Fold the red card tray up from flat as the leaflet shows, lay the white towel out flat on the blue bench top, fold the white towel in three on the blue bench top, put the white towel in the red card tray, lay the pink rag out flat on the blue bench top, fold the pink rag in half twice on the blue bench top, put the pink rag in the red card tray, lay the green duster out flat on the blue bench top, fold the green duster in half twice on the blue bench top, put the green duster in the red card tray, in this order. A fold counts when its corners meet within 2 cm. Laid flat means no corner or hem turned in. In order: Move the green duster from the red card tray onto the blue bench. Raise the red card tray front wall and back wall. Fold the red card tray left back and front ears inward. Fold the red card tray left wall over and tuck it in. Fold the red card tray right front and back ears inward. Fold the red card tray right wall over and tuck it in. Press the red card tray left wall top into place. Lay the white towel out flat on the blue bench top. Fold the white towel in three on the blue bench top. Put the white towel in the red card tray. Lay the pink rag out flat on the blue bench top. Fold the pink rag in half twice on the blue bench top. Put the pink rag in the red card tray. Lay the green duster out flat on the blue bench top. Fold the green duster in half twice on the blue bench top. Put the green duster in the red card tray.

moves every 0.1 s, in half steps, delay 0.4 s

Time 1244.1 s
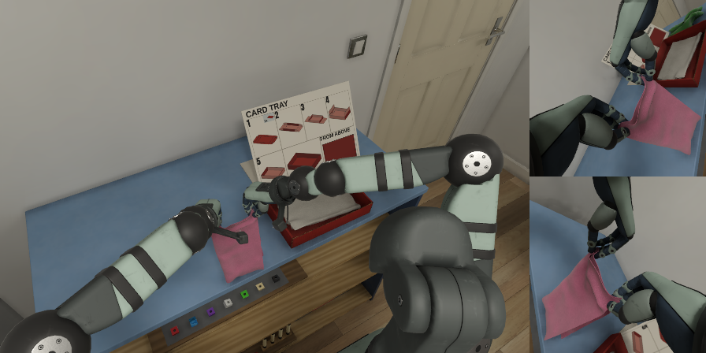C545 R495669384489599507416487553000t514538602i516549605m503547605r489543602e586599355 L473667372500599512504512401000t513466603i520456605m503456605r489461602e440608283

hold
hold
hold
hold
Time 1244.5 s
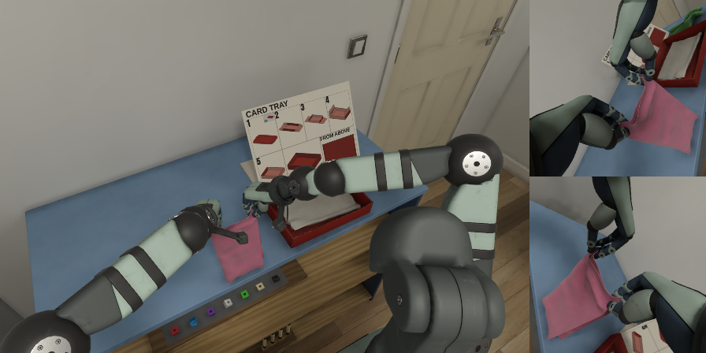C545 R495669384489599507416487553000t514538602i516549605m503547605r489543602e586599355 L473667372500599512504512401000t513466603i520456605m503456605r489461602e440608283

hold
hold
hold
R503494497 L501492498
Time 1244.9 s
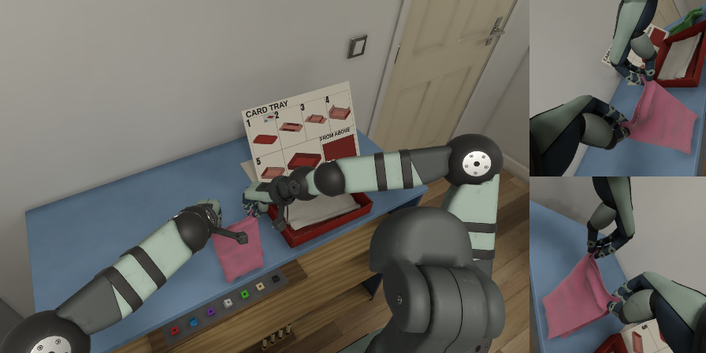C545 R495669384489599507416487553000t514538602i516549605m503547605r489543602e586599355 L473667372500599512504512401000t513466603i520456605m503456605r489461602e440608283

R505488495 L503484495e500502500
R504484493 L505480495
R504484493 L505482495
R503484495 L505482495
R503486497 L503486495
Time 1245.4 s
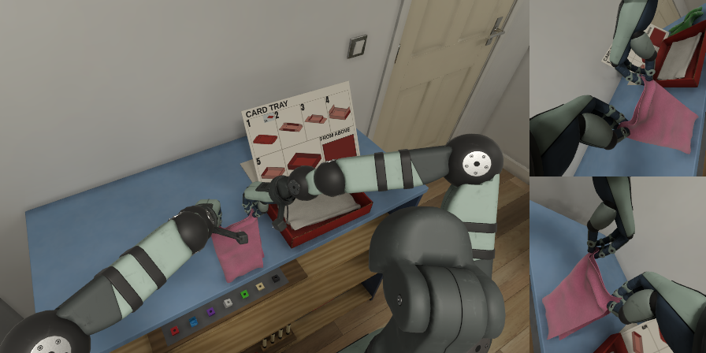C545 R495668384489599507416487553000t514538602i516549605m503547605r489543602e586599354 L473666372500599512504512401000t513466603i520456605m503456605r489461602e440608282

L501490496
hold
hold
hold
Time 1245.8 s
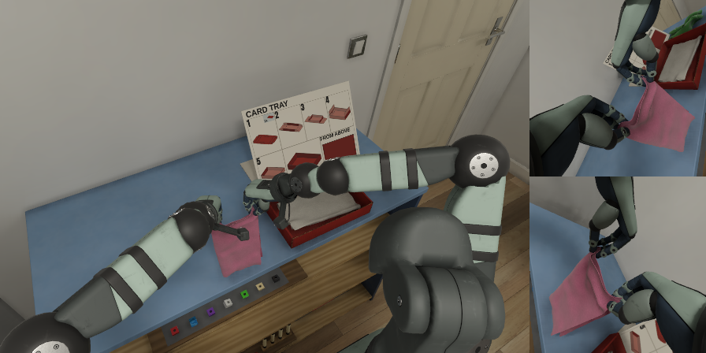C545 R495665383489599507416487553000t514538602i516549605m503547605r489543602e587598353 L473663371500599512504512401000t513466603i520456605m503456605r489461602e441607281

hold
hold
R502502500
L500500500
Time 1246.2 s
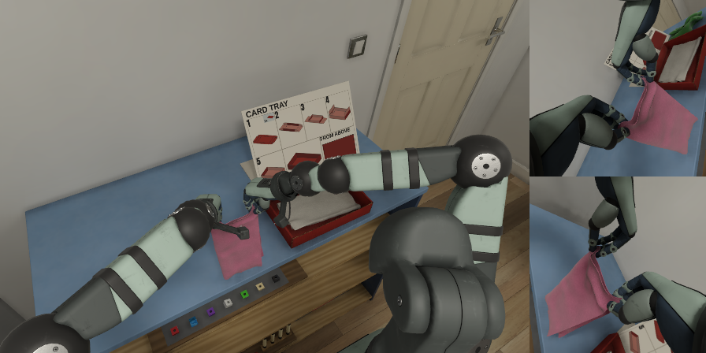C545 R495665383489599507416487553000t514538602i516549605m503547605r489543602e588598353 L473662371500599512504512401000t513466603i520456605m503456605r489461602e441607281

hold
hold
hold
R501498498
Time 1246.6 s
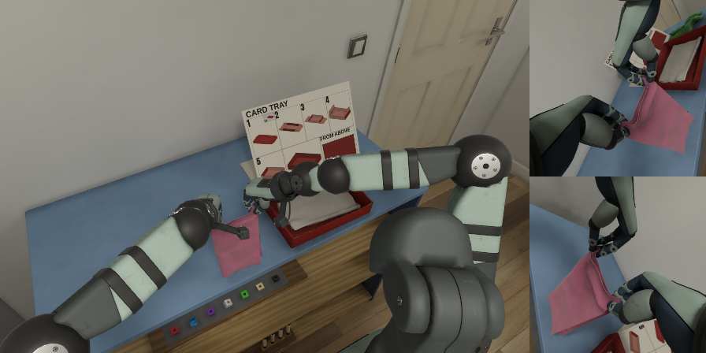C545 R495665383489599507416487553000t514538602i516549605m503547605r489543602e587598353 L473662371500599512504512401000t513466603i520456605m503456605r489461602e441607281

hold
hold
hold
hold
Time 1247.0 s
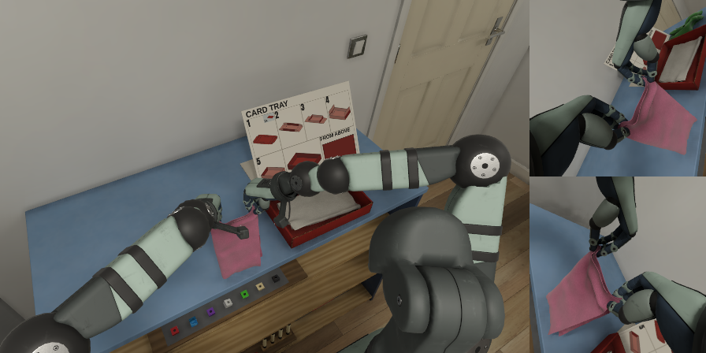C545 R495665383489599507416487553000t514538602i516549605m503547605r489543602e587598353 L473662371500599512504512401000t513466603i520456605m503456605r489461602e441607281

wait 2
R503506495 L502508493
R502514493 L502516491
R504518491 L500518492
R504518491 L502518491
R506518490e499508511 L504518491
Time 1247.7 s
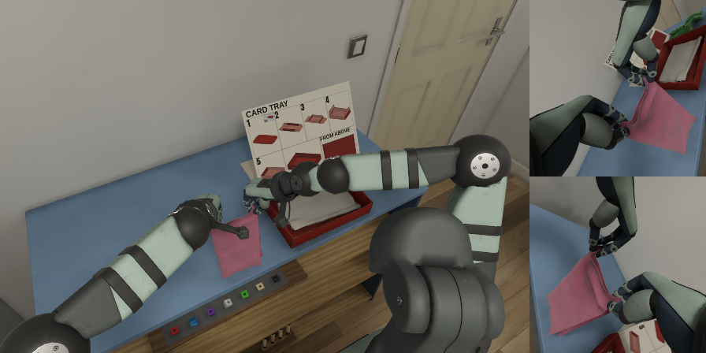C545 R495665383489599507416487553000t514538602i516549605m503547605r489543602e587598353 L473662371500599512504512401000t513466603i520456605m503456605r489461602e441607281

R506518490 L504518493
R501520498 L503520497
R497520505 L500522500
R496520507 L497524505
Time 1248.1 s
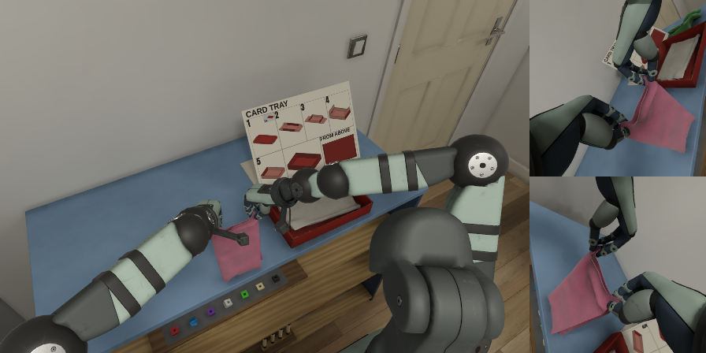C545 R496669381489599507416487553000t514538602i516549605m503547605r489543602e587599354 L473667369500599512504512401000t513466603i520456605m503456605r489461602e440608281

R496522509 L496524507
R496524516 L495524514
R493524520500500500500 L492526518
R491526523500500498500 L491526523498502500500
